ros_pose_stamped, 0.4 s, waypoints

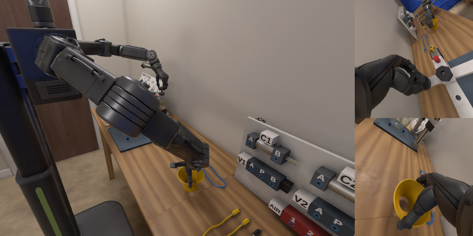R 401 -395 74, 0 1 -100, 52 86 1, 81, tips 13 -19 99, 18 95 101, 3 94 103, -10 93 100, -23 85 87. L 579 144 273, 0 1 -100, -24 97 1, 31, tips 13 -16 104, 20 -60 105, 5 -60 105, -9 -36 47, -18 -35 43. Base. Camera 59 -813 590, 50 75 -44, 83 -55 2
right_pose: {position: {x: 0.4010, y: -0.3950, z: 0.0736}, orientation: {x: 0.268, y: 0.963, z: 0.003, w: 0.001}}
right_gripper: {position: 0.0806}
right_thumb: {thumb_x: 0.0129, thumb_y: -0.0193, thumb_z: 0.0985}
right_index: {index_x: 0.0178, index_y: 0.0947, index_z: 0.1010}
right_middle: {middle_x: 0.0035, middle_y: 0.0940, middle_z: 0.1027}
right_ring: {ring_x: -0.0103, ring_y: 0.0931, ring_z: 0.1004}
right_little: {little_x: -0.0229, little_y: 0.0854, little_z: 0.0871}
left_pose: {position: {x: 0.5786, y: 0.1439, z: 0.2733}, orientation: {x: -0.122, y: 0.993, z: 0.006, w: 0.003}}
left_gripper: {position: 0.0307}
left_thumb: {thumb_x: 0.0133, thumb_y: -0.0164, thumb_z: 0.1045}
left_index: {index_x: 0.0204, index_y: -0.0597, index_z: 0.1052}
left_middle: {middle_x: 0.0054, middle_y: -0.0599, middle_z: 0.1055}
left_ring: {ring_x: -0.0086, ring_y: -0.0357, ring_z: 0.0470}
left_little: {little_x: -0.0183, little_y: -0.0353, little_z: 0.0426}
base: {forward: 0.0000, left: 0.0000, turn_left: 0.000}

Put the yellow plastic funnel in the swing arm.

right_pose: {position: {x: 0.4010, y: -0.3950, z: 0.0737}, orientation: {x: 0.268, y: 0.963, z: 0.003, w: 0.001}}
right_thumb: {thumb_x: 0.0119, thumb_y: -0.0167, thumb_z: 0.0986}
right_index: {index_x: 0.0170, index_y: 0.0887, index_z: 0.1036}
right_middle: {middle_x: 0.0033, middle_y: 0.0915, middle_z: 0.1036}
right_ring: {ring_x: -0.0104, ring_y: 0.0895, ring_z: 0.1015}
right_little: {little_x: -0.0232, little_y: 0.0865, little_z: 0.0862}
left_pose: {position: {x: 0.5782, y: 0.1437, z: 0.2530}, orientation: {x: -0.122, y: 0.992, z: 0.009, w: 0.004}}
left_gripper: {position: 0.0157}
left_thumb: {thumb_x: 0.0133, thumb_y: -0.0394, thumb_z: 0.0975}
left_index: {index_x: 0.0191, index_y: -0.0490, index_z: 0.1029}
left_middle: {middle_x: 0.0051, middle_y: -0.0474, middle_z: 0.1013}
left_ring: {ring_x: -0.0087, ring_y: -0.0359, ring_z: 0.0468}
left_little: {little_x: -0.0180, little_y: -0.0353, little_z: 0.0425}
base: {forward: 0.0001, left: 0.0001, turn_left: 0.000}
